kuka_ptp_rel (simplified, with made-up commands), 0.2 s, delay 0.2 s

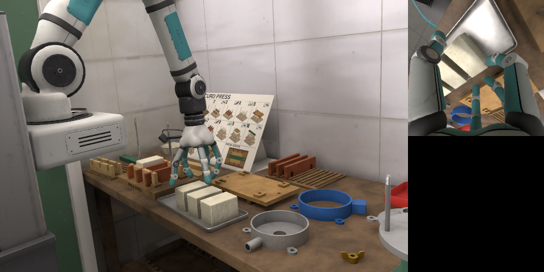R joints 6 28 134 -10 19 18, 420 -48 89, -1 -5 -100, 97 -24 0, 82, tips 0 -91 146, 41 -13 147, 15 21 147, -18 25 147, -111 -36 130. Torso joints 754. Base. Camera -243 -822 423, 65 73 -21, 73 -68 -9

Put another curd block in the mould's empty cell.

PTP_REL {A1 -0.06, A2 2.04, A3 -0.28, A4 -1.01, A5 -1.72, A6 1.12}
GRIP(80.3)
